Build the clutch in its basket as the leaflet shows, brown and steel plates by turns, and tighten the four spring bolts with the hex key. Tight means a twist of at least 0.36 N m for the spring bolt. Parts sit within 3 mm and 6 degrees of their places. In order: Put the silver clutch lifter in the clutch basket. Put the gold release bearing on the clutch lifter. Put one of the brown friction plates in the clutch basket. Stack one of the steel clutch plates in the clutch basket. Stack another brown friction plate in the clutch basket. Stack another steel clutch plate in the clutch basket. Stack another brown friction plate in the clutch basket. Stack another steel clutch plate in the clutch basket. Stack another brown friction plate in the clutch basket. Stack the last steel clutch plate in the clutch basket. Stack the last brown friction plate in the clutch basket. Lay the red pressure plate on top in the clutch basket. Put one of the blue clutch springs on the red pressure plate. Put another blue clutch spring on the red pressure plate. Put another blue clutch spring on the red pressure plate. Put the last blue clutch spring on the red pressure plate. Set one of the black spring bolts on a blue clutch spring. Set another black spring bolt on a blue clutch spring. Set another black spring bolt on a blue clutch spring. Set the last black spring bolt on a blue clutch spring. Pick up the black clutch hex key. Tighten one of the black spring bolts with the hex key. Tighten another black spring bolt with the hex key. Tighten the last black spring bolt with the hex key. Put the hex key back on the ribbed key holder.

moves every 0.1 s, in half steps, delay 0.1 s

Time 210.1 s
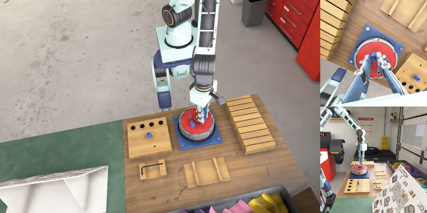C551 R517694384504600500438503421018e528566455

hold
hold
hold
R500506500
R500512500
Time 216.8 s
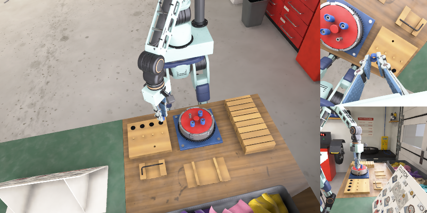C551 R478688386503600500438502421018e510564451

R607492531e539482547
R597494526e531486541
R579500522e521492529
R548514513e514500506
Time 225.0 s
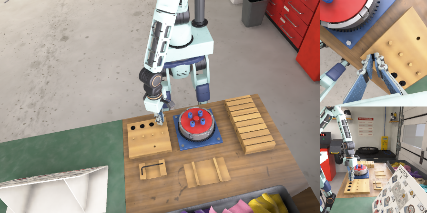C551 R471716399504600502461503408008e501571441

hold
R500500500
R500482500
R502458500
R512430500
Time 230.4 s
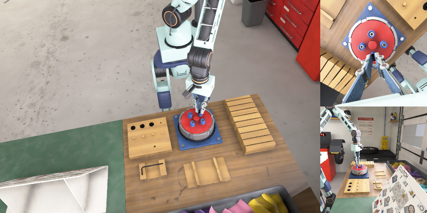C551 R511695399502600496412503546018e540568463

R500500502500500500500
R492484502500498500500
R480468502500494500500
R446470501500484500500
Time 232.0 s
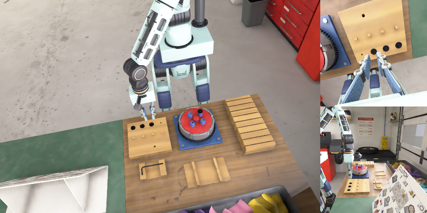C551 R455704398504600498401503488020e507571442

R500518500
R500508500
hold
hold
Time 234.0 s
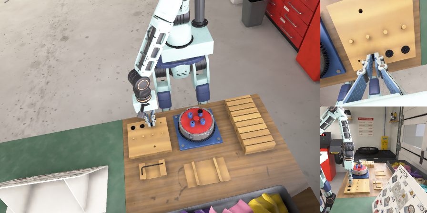C551 R456716398503600498401503487008e503577435

R502456500
R512428500500494500500e527464543
R524414499500486500500e533456555
R536422499500480500500
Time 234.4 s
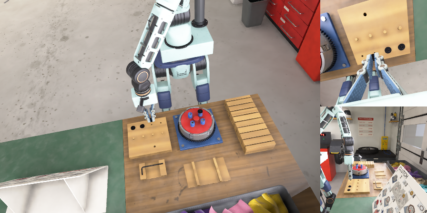C551 R457704398503600497401503484008e506572441

R538442499502478500500
R528464499502482500500
R518478498502488500500
R508490498
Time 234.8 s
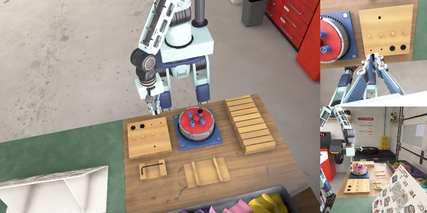C551 R465692397503600498405502470008e511564451

hold
hold
hold
R512498498498492500500
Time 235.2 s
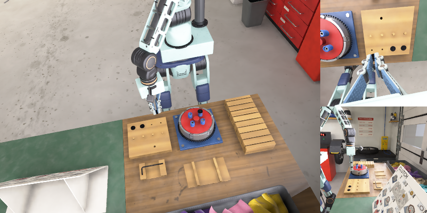C551 R465692397503600499405503469008e511564452

R528496499500482500500
R548492497500470500500
R566490494500460500500
R578488496500454500500
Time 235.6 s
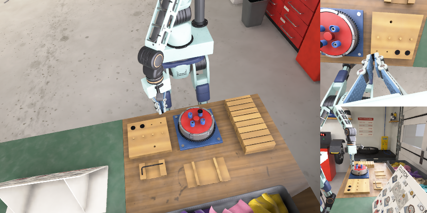C551 R474690396503600499412502453008e512562455

R582488496500452498500e519488526
R584488494500450498500
R580488494500452500500
R570490496500458500500
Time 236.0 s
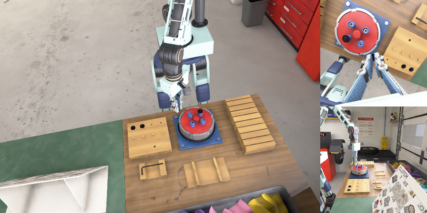C551 R494688394504600500435502424008e516559461

R556494497500468498500
R536510497500480498500
R518526498500488498500
R506528500
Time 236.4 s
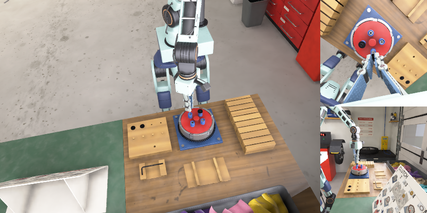C551 R505689394504600501452502412008e518559463

R500518500
R500508500500500500500
R500502500
R500500500
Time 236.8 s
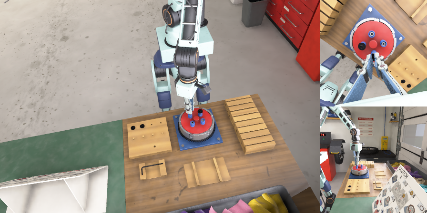C551 R506692394504600501453503412008e519560460

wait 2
R500504500
R498508500
R498508500
R500506500
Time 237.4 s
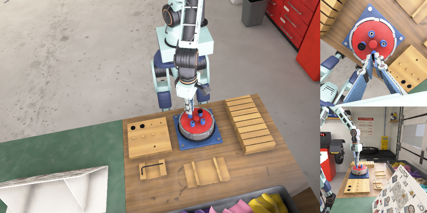C551 R505693394504600501453503412008e519561460

R500510500
R500516498
hold
R498506500
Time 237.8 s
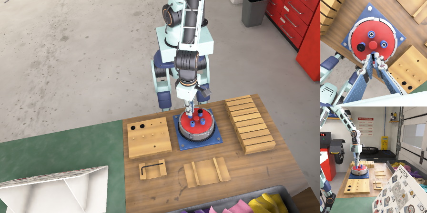C551 R506695394504600501453503412008e519562458

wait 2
R498504500
R498504500500508502500
R498504500500546502500
R498504500500588500500e532512499
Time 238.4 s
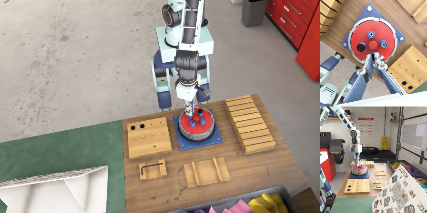C551 R505695394504600501451503413008e519562458

R498504500500606500500
R498504500500608500500
R500504500500614500500e544516497
R500504500502610500500
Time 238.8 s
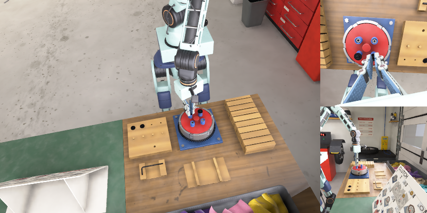C551 R502695394504600498406503467008e526564458

R500504500502594500500
R500504500500572500500
R500504500500548500500
R500504500500526500514
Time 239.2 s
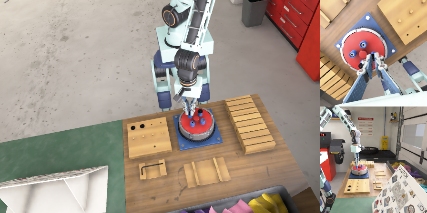C551 R500695397502600496406503535008e534567458

R500502500500514500512
hold
R502504500
R500500500
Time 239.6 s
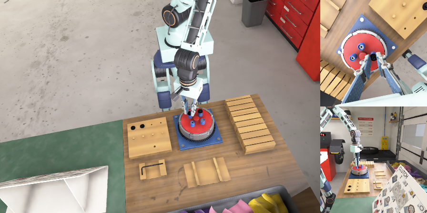C551 R500695397502600496412503547019e535567458

R494484500500498502500
R482468500500494500500e494490516
R446470501500484500500
R408482504500472500500
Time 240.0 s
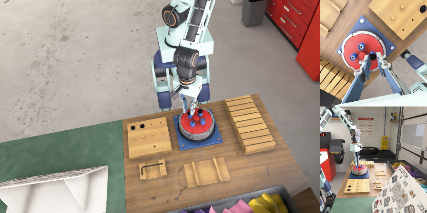C551 R498692397501600496411503545020e534566460

R386492503500466500500
R376498503500462500500
R376500503500462500500e435506460
R378502501500462500500
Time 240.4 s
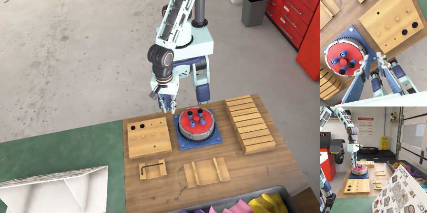C551 R475689397503600497402503522020e520564455

R380512499500462502500
R390528499500466502500
R422550500500476502500
R454564501500486502500
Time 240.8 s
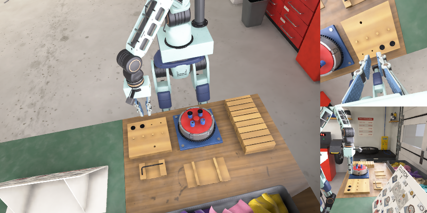C551 R450692396504600498400504494020e505568445

R478558499498494502500e481530466
R492542500498498502500
R500528502
R500518502
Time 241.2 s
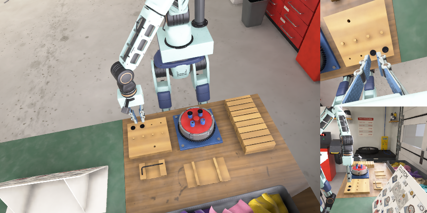C551 R444704396504600498401503488020e500574438

R500510500
hold
hold
hold
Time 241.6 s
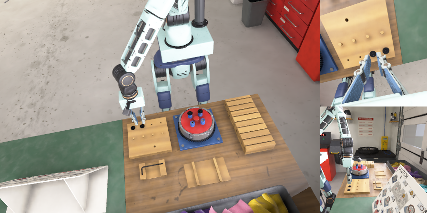C551 R443707396503600498401503488020e499576436

R502514502
R504530502
R504536502
R504534502
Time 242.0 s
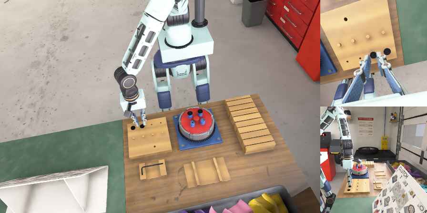C551 R444711396503600498401503488020e498577435

R504524502
R502514502
R500506500
hold
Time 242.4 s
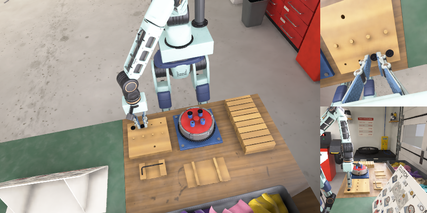C551 R445715397503600498401503488020e497579433

R500502500500500500480
hold
hold
hold
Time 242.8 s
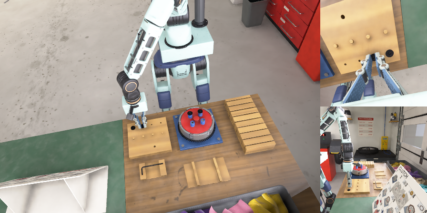C551 R444715396503600497401502488009e497579433

hold
hold
R500498500
R500480500
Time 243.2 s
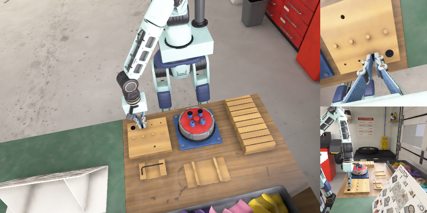C551 R444715396503600498401502488008e497579433

R502456500500498500500
R516426498500490500500
R530410495500482500500e537454549
R536422493502478500500
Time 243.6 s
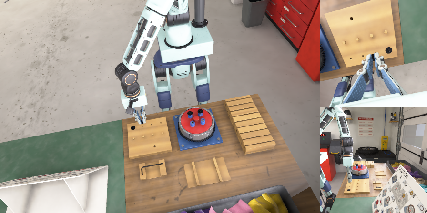C551 R447703396503600497402502483008e500574438

R538444493502478500500
R528466495502482500500
R518480496500488500500
R508490498
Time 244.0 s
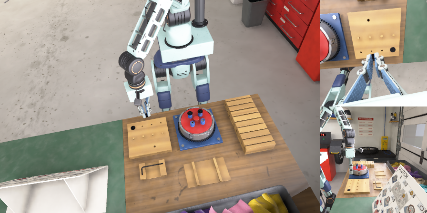C551 R454692395503600498405502469008e506567447

R502496500500498498500
R500500500
hold
R502500498
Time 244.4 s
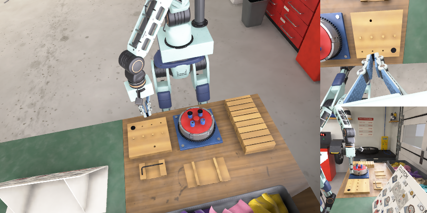C551 R455692394504600498406503467008e506566448

R512500498500494500500
R526498497500484500500
R544494493500472502500
R560494489500464500500
